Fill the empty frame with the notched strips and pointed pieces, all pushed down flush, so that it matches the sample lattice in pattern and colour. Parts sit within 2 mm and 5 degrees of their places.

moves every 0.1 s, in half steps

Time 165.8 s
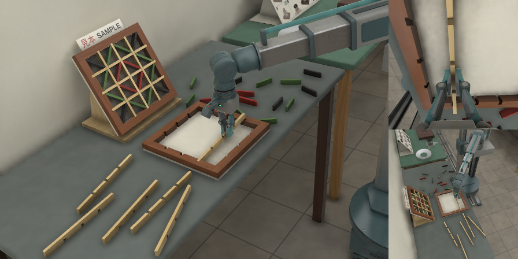C534 R510718569500600502419499559007e534659574

hold
R504518501
R507508500501502496500
R508506498
R509506497
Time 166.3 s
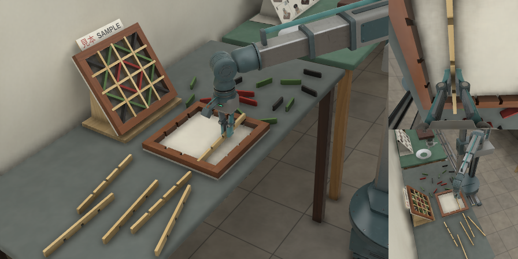C534 R510718569500600501420500560007e534658574

R509506497
R509506497
hold
R511506495
hold
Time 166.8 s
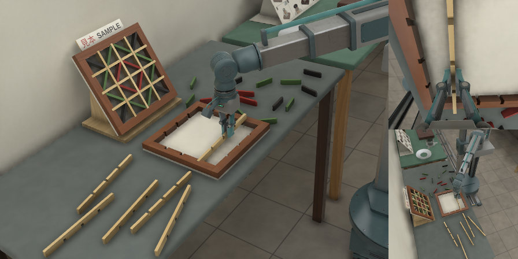C534 R511719569500600501420499560007e535658573

hold
R512506494
hold
R509510497
R504514501499500497500
R502516501
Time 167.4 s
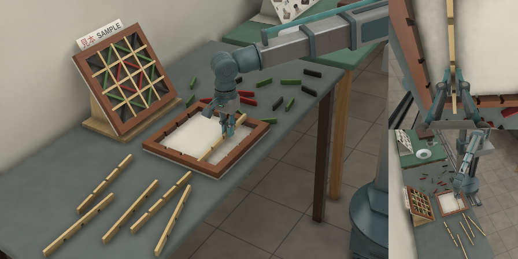C534 R511718569500600502420499560007e535658573

R501520503
R501524503
R502528504
hold
hold
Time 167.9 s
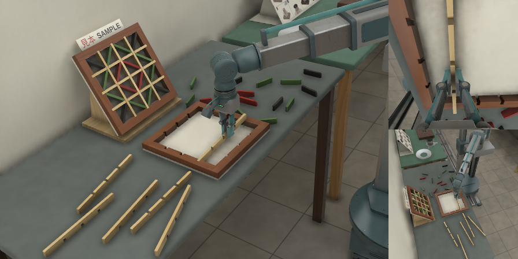C534 R511719569500600501420500560007e534659574

hold
R502518501
R501510498502500497500
R500508500
R498506503
R497506505
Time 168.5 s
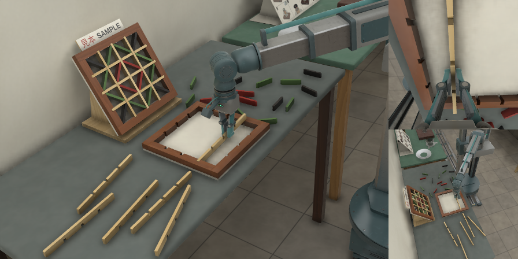C534 R511719569501600501420500560007e534658574

R494506505
R494506505
R493506507
R491506506
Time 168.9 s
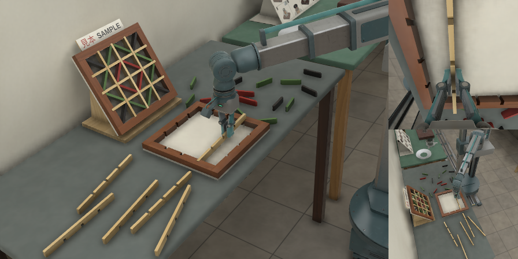C534 R510719569501600501420501560007e534658574

hold
R488506506
R488508506
R492510504
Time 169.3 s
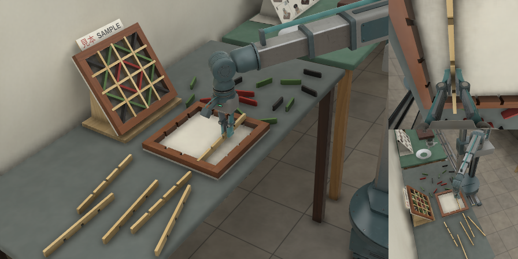C534 R510718569502600501420501560007e533659574

R499514502502500501500
R500518500
R503520499502500501500
R503524502
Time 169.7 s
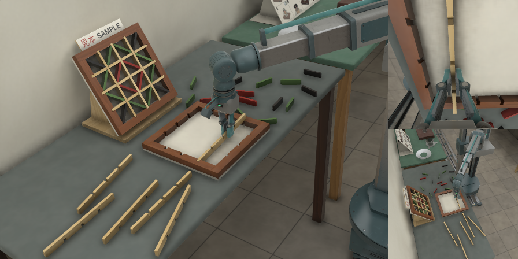C534 R510719569501600501420500560007e534659574

R503526502
R503528502
hold
hold
R502516501
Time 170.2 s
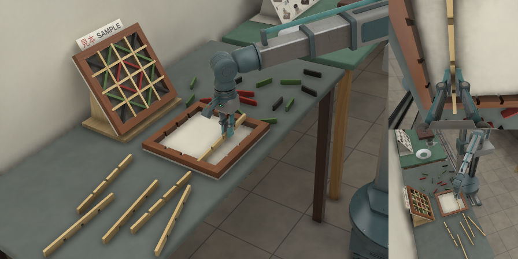C534 R511719569500600501420500560007e534659574

R501506498502500497500
R502504497
R503506495
R506506495
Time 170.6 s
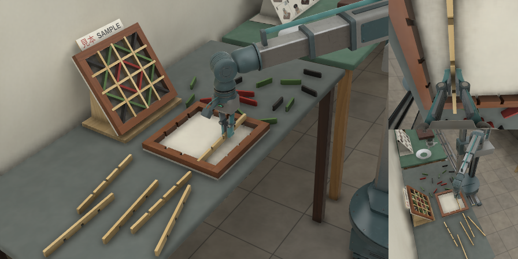C534 R511719569501600502420500560007e535658573

R506506495
R507506493
hold
R510508492
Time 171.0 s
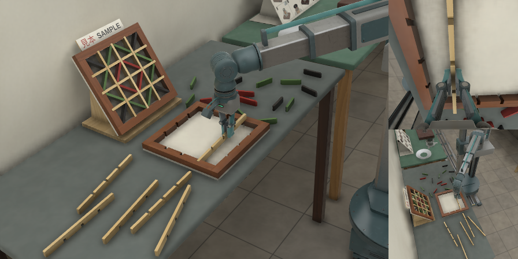C534 R511719569500600502420499560007e535658573

R512508494
R513508492
hold
R508510496
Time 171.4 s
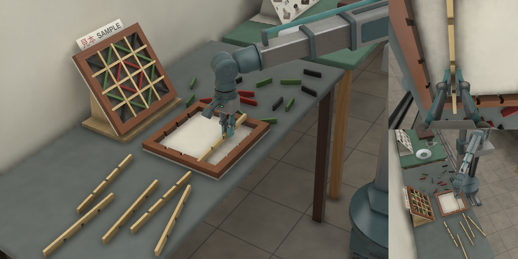C534 R511719569500600503420498560007e535658573

R503514499498500496500
R502516501
R501520503
R502524501
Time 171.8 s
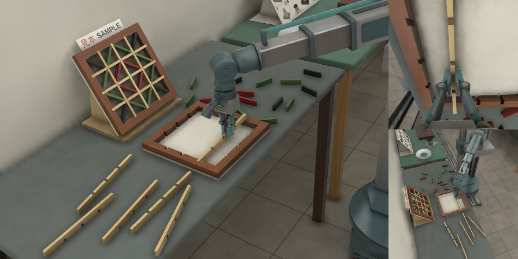C534 R511719569501600502420500560007e534659573

R502526501
R502528501
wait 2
R500516500
R498508499501500498500
R497506501
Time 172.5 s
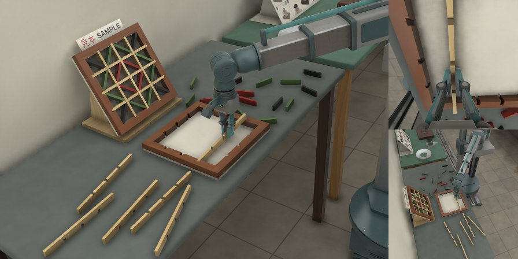C534 R511719569501600501420500560007e534659573

R496506502
R493506503
R492506504
R492506504
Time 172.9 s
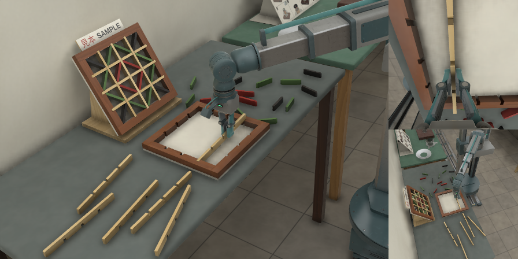C534 R510719569501600501420500560007e534659574

R491506506503500499500
hold
R490506508
R488506506
hold
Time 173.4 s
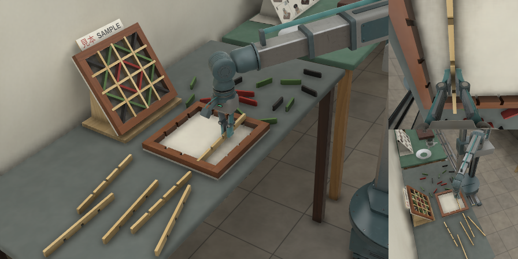C534 R510719569502600501420501560007e533659574

R493510503
R498514499502500501500
R501516498
R501520498
R503522499
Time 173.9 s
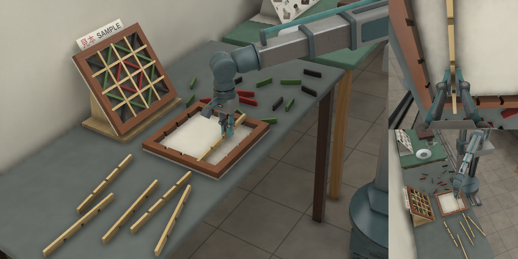C534 R510719569501600501420500560007e534659574

R502524501
R502526501
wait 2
R502508501
R502490501
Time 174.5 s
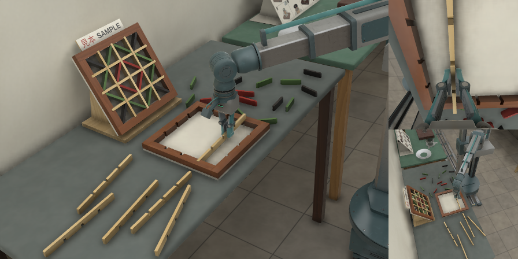C534 R510719569501600501420500560007e534659573

R502472501
R503456499500500500500
R502456501499500502500
R499470504
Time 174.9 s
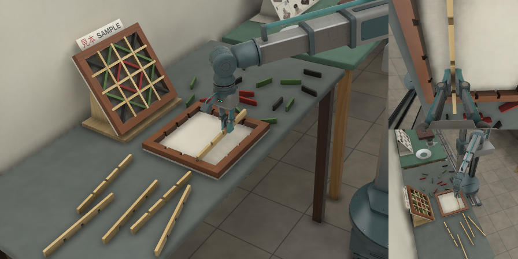C534 R511713569501600501420500560007e535654574

R498486506499500502500
hold
hold
hold
R500508500
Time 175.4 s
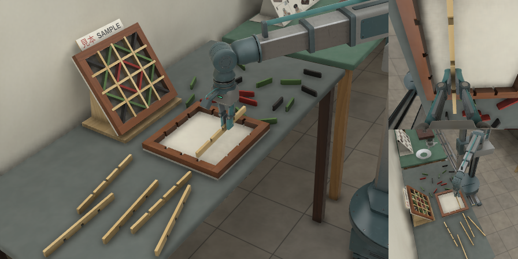C534 R510712570500600501420500560007e535652574

R500514500501500498500
R500518500
R503516499
hold
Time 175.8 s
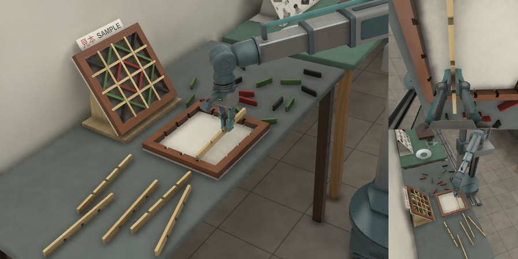C534 R510714570501600501420500560007e534654574

R505508496
hold
R503506495
R499506494501498498500
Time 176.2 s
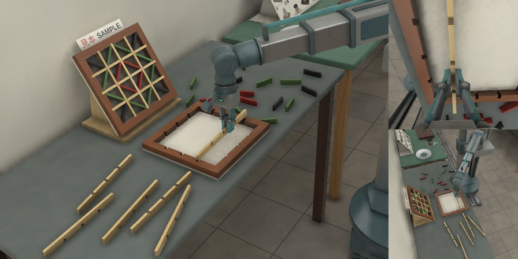C534 R511714569500600500420500561007e535655574

R495508497497498501500
R496510499495498504500
R498510503494498505500
R498510503495500504500
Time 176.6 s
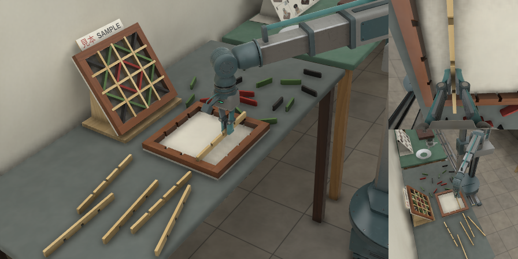C534 R511716569499600499420500560007e535656575

R497508505495500504500
R495506504
R497506505
R502504501499502502500
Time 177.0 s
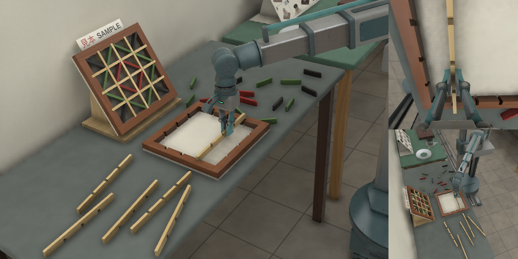C534 R510717570498600497420500559007e536657576

R506506499
R508508498498502503500
R509510497
R507510497497502501500
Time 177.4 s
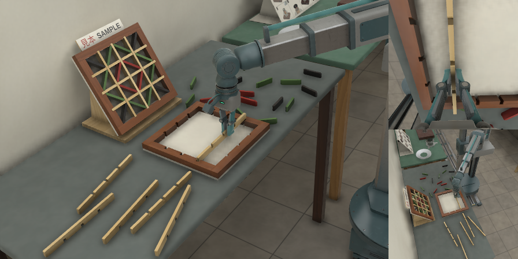C534 R511717570497600497420499560007e537657576

R504514498
R501522498498500499500
R499528497
R499524497
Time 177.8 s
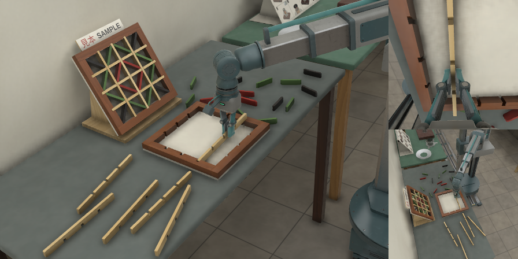C534 R511719570497600497420500560007e537659576

hold
hold
R499514497501500498500
R498508496
R495506497
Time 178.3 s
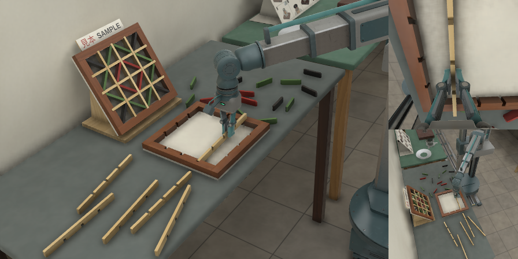C534 R511719570497600497420500560007e537659576

R494504498
R493506500
R493506503
R492506504
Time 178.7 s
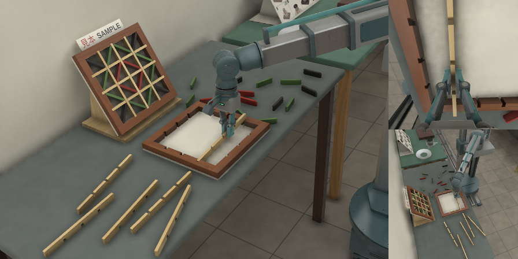C534 R511719569497600496420500560007e536659576

R491506503
R489506505
R488506506503500499500
R487508508
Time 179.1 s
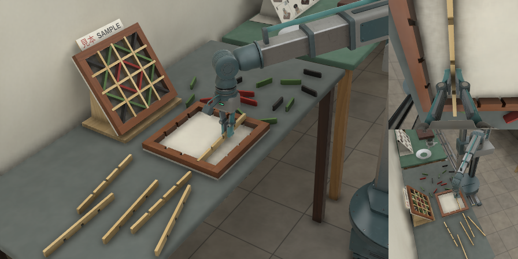C534 R511719569498600496420501560007e536659577

hold
R492510504
R499514502503500502500
R500516500
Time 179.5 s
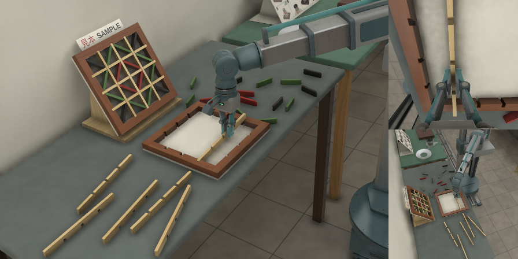C534 R511719569498600496420501560007e536659577

R502520501
R503524502500500500500
R502526504500500500500
R502528504
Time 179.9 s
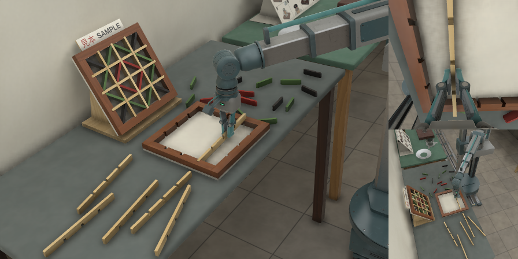C534 R511719569497600496420500560007e537659576

hold
hold
R501516503502500497500
R499506502
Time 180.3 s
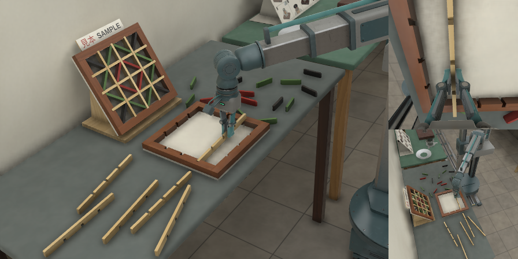C534 R511719569497600495420500560007e537659577

R501504498
R504504498
R505504496504500498500
hold
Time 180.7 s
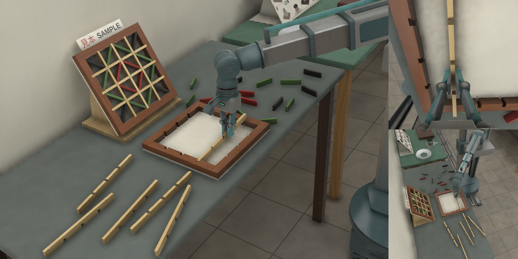C534 R511719569496600496420500560007e537659577

R508506496
hold
R509506494
R510506492
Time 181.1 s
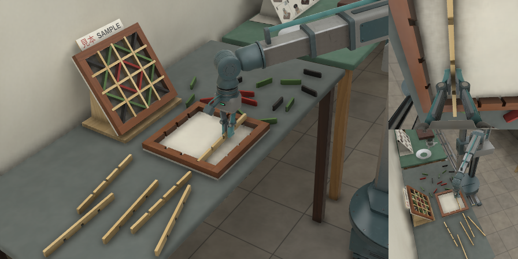C534 R511719569496600496420499560007e538659576

R511506491
hold
R508510496
R504514498
